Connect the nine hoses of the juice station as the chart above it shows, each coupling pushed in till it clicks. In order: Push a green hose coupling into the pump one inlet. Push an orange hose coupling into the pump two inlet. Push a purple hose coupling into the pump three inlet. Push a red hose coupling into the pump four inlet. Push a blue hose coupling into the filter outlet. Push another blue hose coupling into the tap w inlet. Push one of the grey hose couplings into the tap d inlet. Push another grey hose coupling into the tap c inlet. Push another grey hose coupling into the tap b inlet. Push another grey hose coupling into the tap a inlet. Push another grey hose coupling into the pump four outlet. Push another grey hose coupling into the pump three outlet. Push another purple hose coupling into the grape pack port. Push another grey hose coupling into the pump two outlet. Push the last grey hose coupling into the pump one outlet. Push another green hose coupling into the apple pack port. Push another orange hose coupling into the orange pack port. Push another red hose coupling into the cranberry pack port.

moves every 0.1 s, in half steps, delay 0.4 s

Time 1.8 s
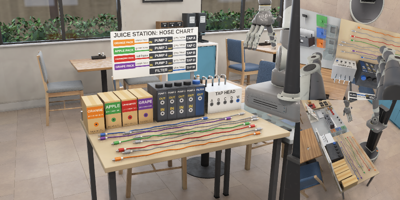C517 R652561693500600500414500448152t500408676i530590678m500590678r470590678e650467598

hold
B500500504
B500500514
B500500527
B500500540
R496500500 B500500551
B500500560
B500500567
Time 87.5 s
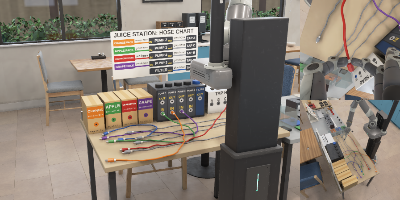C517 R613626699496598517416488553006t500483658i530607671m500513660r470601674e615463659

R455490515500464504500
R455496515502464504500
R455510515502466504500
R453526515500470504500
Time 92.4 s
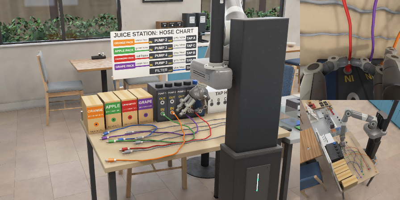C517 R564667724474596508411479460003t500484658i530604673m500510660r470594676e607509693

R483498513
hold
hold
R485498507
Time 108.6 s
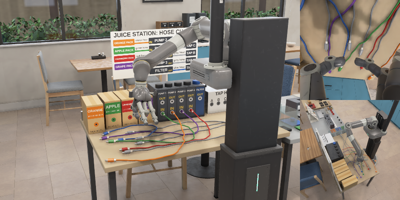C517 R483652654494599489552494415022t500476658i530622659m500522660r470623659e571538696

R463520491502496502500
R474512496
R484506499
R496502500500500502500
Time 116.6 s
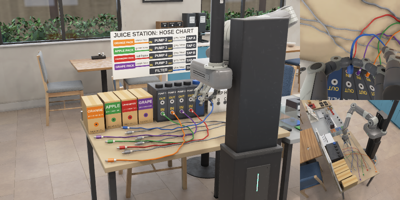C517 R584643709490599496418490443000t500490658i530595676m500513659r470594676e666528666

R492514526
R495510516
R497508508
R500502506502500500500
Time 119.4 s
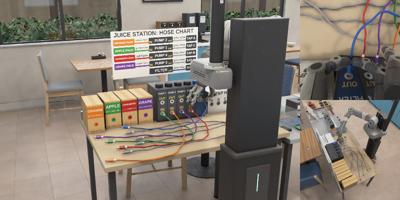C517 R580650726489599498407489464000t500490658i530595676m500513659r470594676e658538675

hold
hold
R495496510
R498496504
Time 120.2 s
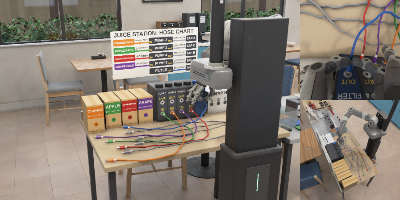C517 R580649726489599499408489461001t500489658i530595676m500513660r470594676e658536675

hold
R500500498
hold
hold
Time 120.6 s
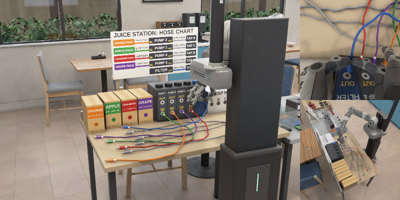C517 R580649724489599499409490461001t500490658i530595676m500514660r470594676e660535673

Rt500517488m500473481
hold
hold
R500502504498506500500
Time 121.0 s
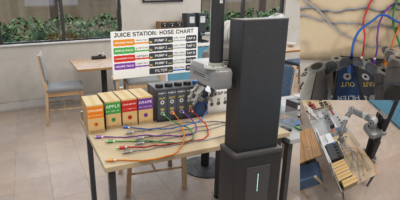C517 R581649723489599499409489461000t500490658i530595676m500514660r470594676e660535673

R499504510496510498500t500516489i500499500m500475483r500499501e496514506
R499504512496510498500t500513492i500498500m500479487e489512507
R497506512496508500500
R495506510m500480488
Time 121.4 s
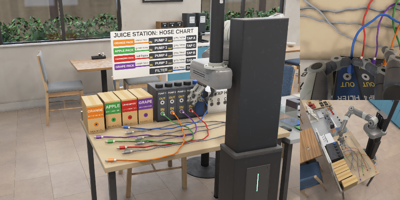C517 R581649723489599499408489461000t500491658i530595676m500514660r470594676e660535673

R495502510i500501500
R497504508
R497500508i500501500r500501500
R495496508502494500500t500514490m500477485
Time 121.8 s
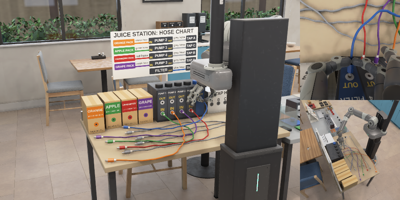C517 R580650726489599497406489468000t500491658i530593677m500514661r470594677e659537674

R495494508504490500500t500516489m500475483
R493492508504490500500t500517487m500473481
R491490507504490502500
R491490507504490502500t500518487
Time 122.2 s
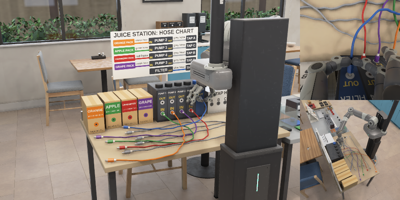C517 R580650727489599497406489468000t500491658i530594677m500514661r470594677e657538675

R493492508504492500500
R494494506
hold
hold
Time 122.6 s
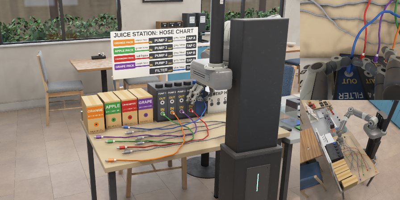C517 R580649728489599498409489461000t500490659i530594676m500514661r470595677e657536675

R494496504t500518487i500501500r500500499
R494496502t500510491i500508496m500481487r500508496
Rt500495498i500519490m500497495r500517491
R496496502t500486499i500522486m500508499r500522487
R498496502t500484501i500520486m500512501r500518488
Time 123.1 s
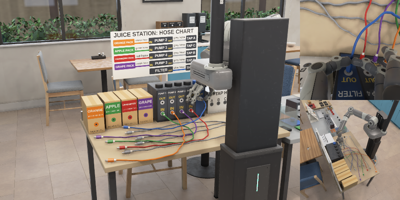C517 R579649728489599499409490460000t500490659i530595676m500514661r470594677e657536676

Rt500485501i500511491r500513490
Rt500491500i500509492m500505501r500508493
Rt500498499
R500500500500498500500t500501499i500503497
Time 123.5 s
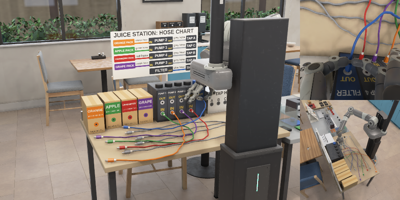C517 R579648728489599499409490459010t500482658i530615666m500516658r470614666e657536676

R500504500500494502500t500502500i500504496
R500508502500492502500
R500508502502492500500
R498508502502492500500i500503497
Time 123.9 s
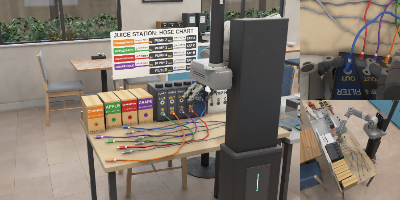C517 R579648728489599499410490458028t500473658i530621660m500524660r470624658e657535676

R498506502500494500500
Re498508502
Ri500503497
R500498498t500504500i500504496m500496500
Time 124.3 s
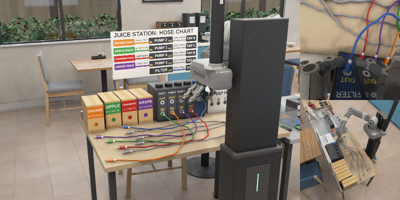C517 R579650728488599499412489453026t500474658i530621660m500524660r470624657e657536676

Rt500505500m500495500
Rm500495500
Rt500504500m500495500
Rt500503500m500495500
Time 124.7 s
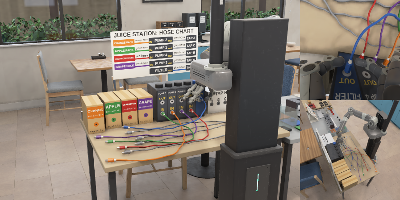C517 R579650729488599499413489452025t500475658i530620661m500523660r470624657e657537676

Rt500503500m500495500
Rt500504500m500495500
Rt500499500m500499500
Rt500506496i500503497m500489494r500497502
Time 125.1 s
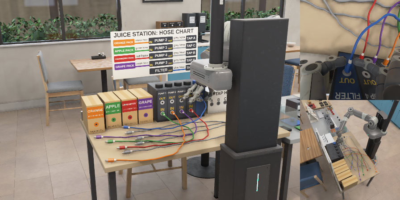C517 R579650729488599499413489452014t500479658i530620661m500517660r470624657e657537676

Rt500513492i500499500m500479487r500493506
Rt500518489i500496503m500473481r500492506
Ri500495504m500474483r500492506
Ri500496503r500492506
Rt500517490i500497502r500492505
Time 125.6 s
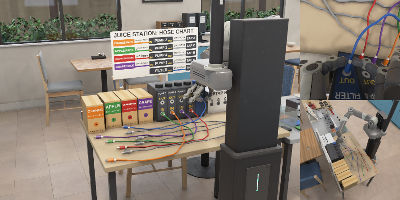C517 R579650729488599499413489452008t500481658i530619662m500513660r470622659e657537676

Rr500492505
Ri500499500r500492505
Rm500474483r500492505
R496500500r500492504
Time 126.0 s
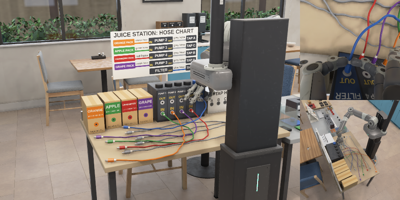C517 R579650729488599499413489452005t500482657i530610669m500511659r470612666e657537676

Ri500504497r500491504
hold
hold
hold
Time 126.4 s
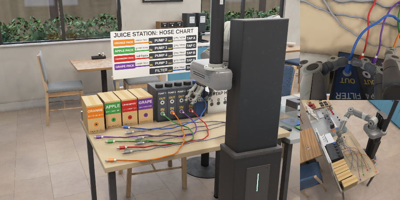C517 R579650729488599499413489452005t500482657i530604673m500511659r470604672e657537676

hold
hold
R498500502
R496500504
R494498506
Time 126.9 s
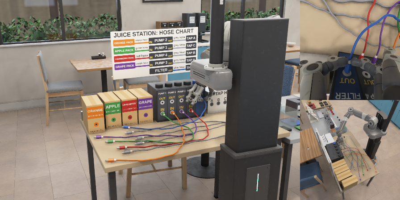C517 R579650729488599499413489452005t500482657i530602674m500511659r470595676e657537676

R491496509
R491498511
R491498513
R491498515
R489498515
R491500511
hold
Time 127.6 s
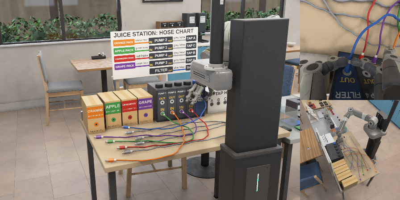C517 R579650729488599499413489453005t500482658i530602674m500511660r470595676e656537676

hold
R494500506
R496500500t500518490i500506497
Rt500512493i500509494m500482488r500507497
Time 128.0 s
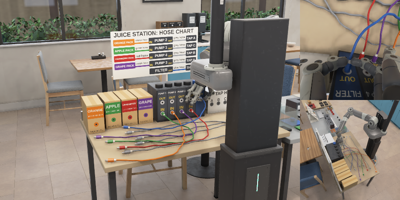C517 R578650730488599499413489453005t500482658i530602674m500511660r470595676e656537677

Rt500501498i500514490m500499496r500516492
Rt500493501i500518486m500511500r500522487
R496500502t500492502i500514488m500512501
Rt500492502m500512502r500514489
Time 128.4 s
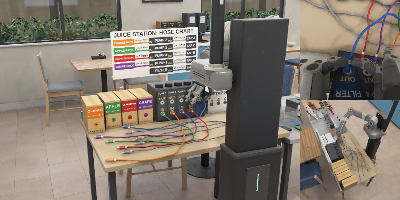C517 R578650730488599499413489452005t500482658i530605672m500511660r470595675e656537677

Rt500494500m500505501r500509493
R502500498t500498499m500501500r500506495
Rt500500499
Rt500501500
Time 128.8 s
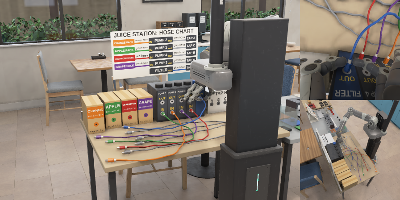C517 R578650730488599499413489452021t500476659i530622659m500521660r470617663e656537677

Rr500502498
hold
Rr500504496
hold
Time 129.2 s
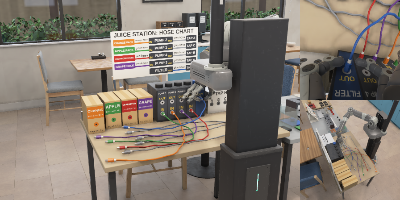C517 R578650730488599499413489452027t500473658i530624657m500524660r470623658e656537677

hold
R498494500
R500488500
R504480494e506492494
R507474488e515486487
R507466480e515476485
R506460472500498500500r500503497e515470483
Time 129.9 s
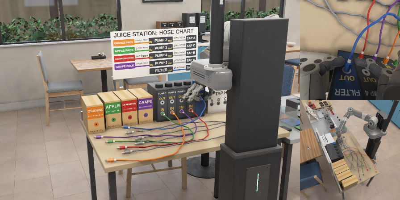C517 R578649730488599499413489452026t500474658i530624657m500524660r470622659e656536677

R492460467502498500500t500502499i500500501m500496499r500502499e513472485
R474468464502498500500t500500499m500499500r500503497e507480492
R452480465502496500500t500502499i500498502m500497499r500502498e491490507
R434488469502496500500t500501500i500499500m500501500r500502498e472498524
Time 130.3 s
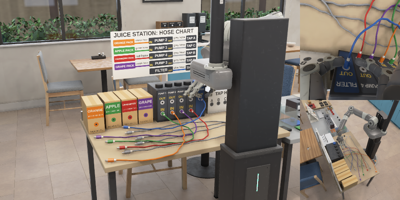C517 R579643727488599499413489452026t500474658i530624657m500524660r470622659e658533674

R416494472502494502500e462504533
R403498475504492502500e449510543
R399502477504494502500e441514546
R397504477504494502500i500501500e435516546
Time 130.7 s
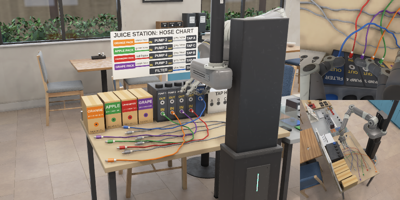C517 R570636718488599501414490449023t500475657i530623658m500522659r470624657e658528675

R402502473504492502500e433516541
R406500469504492504500e435514536
R406502469506492504500e432518533
R404504469506492504500e430518531
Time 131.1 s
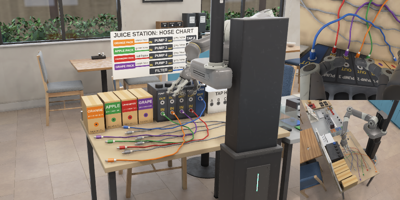C517 R550636714487599503417491445024t500475657i530624656m500523660r470625657e648530682

R402502469506492504500e426516529
R404502469506492502500e422512527
R406506469504494502500
R406510471504494504500e419522518
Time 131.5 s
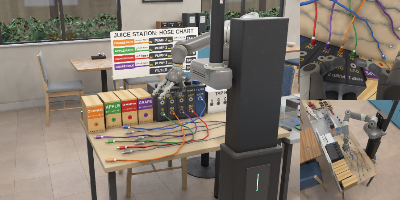C517 R526637706484599506421491439024t500475657i530625657m500523660r470625657e629534693

R409516478504494504500e421526515
R415524482504494504500
R421532486504494504500e428532503
R427538489e432538501
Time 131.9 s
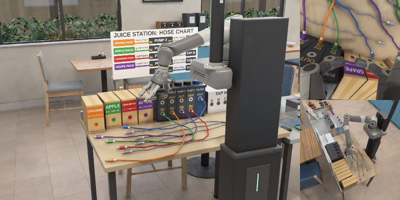C517 R507638701483598508424492436024t500475657i530625657m500523660r470625657e614536697

R432548491502496502500e434538497
R434550491e436542494
R436546494504498502500e441538490
R442548492504498502500e443542486
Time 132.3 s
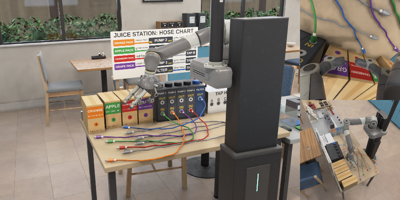C517 R487645697480598509427492432024t500475657i530625657m500523660r470625657e592544699

R450542495502498502500
R458532495
R472522496
R484512495502498502500
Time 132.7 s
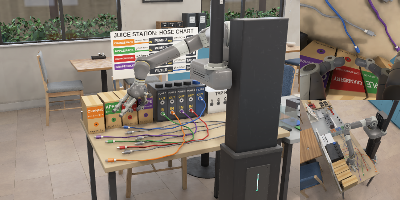C517 R472656695480597511428493431024t500475657i530625657m500523660r470625657e578553697

R494506498
hold
hold
hold
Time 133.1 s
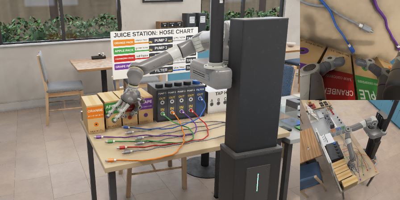C517 R466661694480597511429493430024t500475657i530625657m500523660r470625657e571556695

R500512498500502500500t500498500m500501500
R500528496
R501546492500504500500e497534492
R503556490
R504556494500504502500
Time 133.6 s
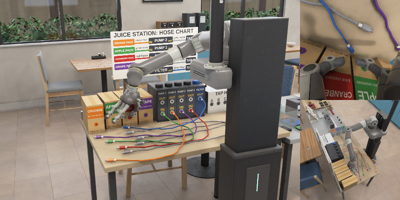C517 R465662694479597511429493430024t500475657i530625657m500523660r470625657e570557694

R502546498
R500532498500500500500
R500516500
R500506500
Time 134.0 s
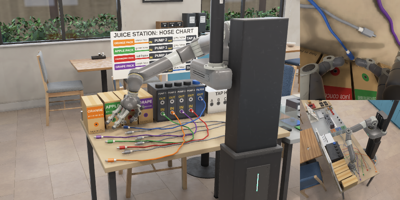C517 R466673693479597511427492432026t500474658i530625657m500524660r470625657e569565692

Rt500500501
hold
Rt500504501m500496500
Rm500495500
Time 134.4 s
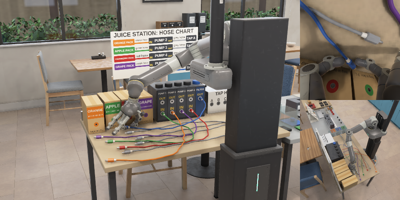C517 R466678692479597511427492432026t500474657i530625657m500524660r470625657e568567691

Rt500504501
Rt500503501m500495500
Rm500495500
Rt500502501m500495500
Rt500498501m500499500
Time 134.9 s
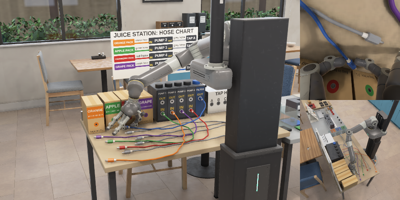C517 R466679693479597512427493432020t500477657i530625657m500521660r470625657e568567691

Rt500505498i500498502m500490495r500497503
Rt500512494i500494505m500480488r500493506
Rt500517491i500491508m500474483r500493506
Rt500516492i500492506r500492506
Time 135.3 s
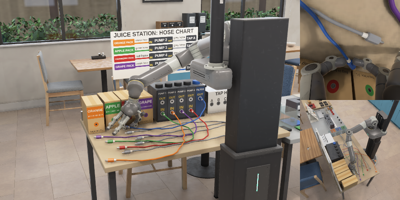C517 R466678693479597512427493432013t500479657i530625657m500516660r470625657e568567691

Rt500516492i500492506m500476485r500492506
Rt500516492i500492506r500492506
Ri500492506m500475484r500492505
R500500500t500517491r500492505
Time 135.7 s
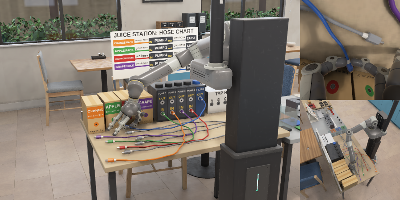C517 R466679692479597512427493432006t500482656i530618663m500512658r470618662e568567691

R502494502i500492506m500474483r500492505e504502500
R502486502r500492505
R502474498
R504460494502502498500t500514492m500477486r500496502
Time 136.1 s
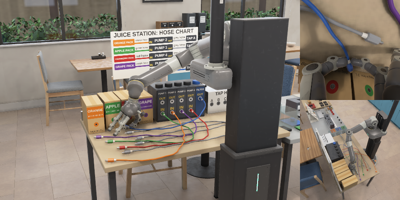C517 R466679692479597511427492432006t500482657i530615665m500512659r470608669e568567691

R515448489502504494500t500511495i500497502m500482490r500496502
R525442480503506492500t500508496m500486493e507456513
R536438468503508490500t500509496i500499500m500485492e509452513
R547436459503510486500t500511494i500501499m500482490r500499500e501446510
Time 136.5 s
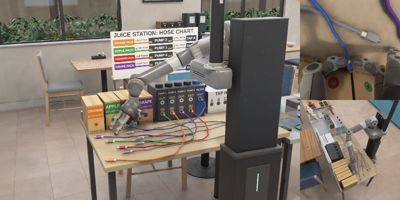C517 R466674692479597511427492432005t500483657i530608670m500512660r470600675e569564693

R555438456503512482500t500513493m500480488r500500499
R559444454501514480500t500515491i500505497m500477485
R565450454501514482500t500517490m500475483r500498500
R571454459501512482500t500518489m500473481e510456505
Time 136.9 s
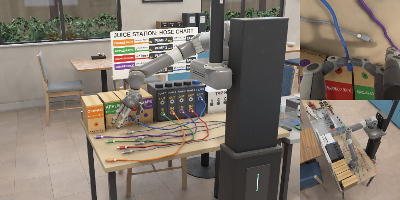C517 R471663688484598514424497435006t500482658i530605672m500512660r470597676e571556695

R582460468501510484500e526462508
R588466474501510486500m500475482
R596474481501510488500
R597482485499508490500e554472506
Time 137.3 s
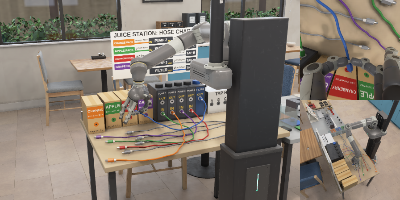C517 R486649677499598518418509444001t500485657i530606672m500509659r470595676e573541697

R599484489499506490500e566476507
R601484489499506490500e564476502
R601484487501506490500e564474500
R601486489501506490500e564476496
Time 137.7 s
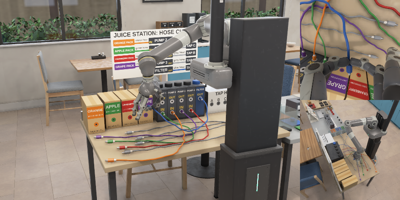C517 R504643672507598519415516449001t500486657i530607671m500509659r470594676e580534698

R599488493499506492500
R598492497499506492500
R598496503501506492500t500515491m500476484e571474487
R595500511500506494500t500512493i500499501m500481488r500497501e579478481
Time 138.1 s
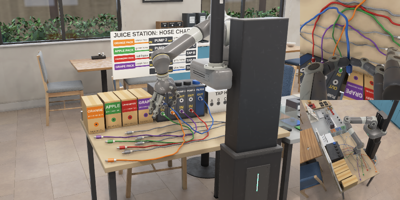C517 R526639669514597518414521453001t500486657i530607671m500509659r470594676e595529699

R595504521500504494500t500508496i500497501m500486492r500495502e582478476
R594508531t500507496i500499501m500487493r500498501
R592512536498502496500i500499500r500501500
R591512540498504496500t500510495i500497501m500484491r500503499e583474460
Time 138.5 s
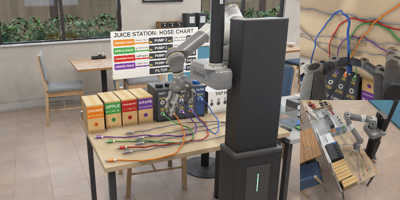C517 R551637669520596517413526457001t500486657i530607671m500509659r470594676e616522695

R593508543t500512494i500498501m500482489e584474452
R593504543502502498500t500513492i500496502m500479486r500502499e574468449
R589502544502502496500t500511493m500482489r500503499e566466450
R587500544t500509495i500499500m500485492r500506498e558468448
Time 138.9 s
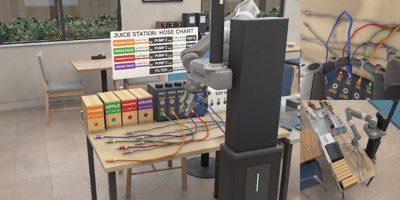C517 R571639676523596516413528459001t500485658i530604672m500510660r470592677e635516687

R585494548500502498500t500506496i500502499m500489494r500508496e552466445
R583490552500502498500t500504498i500506496m500492497r500510495e544466447
R578488558t500503498i500509494m500494497r500511493e535470452
R574488565i500510493r500511493e529474458
